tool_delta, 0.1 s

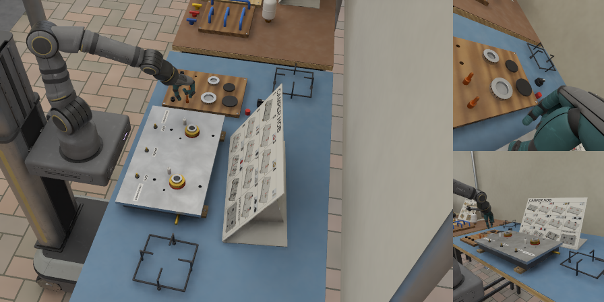R -110 1129 1219, 0 100 0, 93 0 37, 15, tips 12 20 105, 12 59 106, 6 37 62. Base. Camera 1229, 2 76 65, 100 -3 0

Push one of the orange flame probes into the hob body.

R542519517499500513500t500500500i500500500m500500500
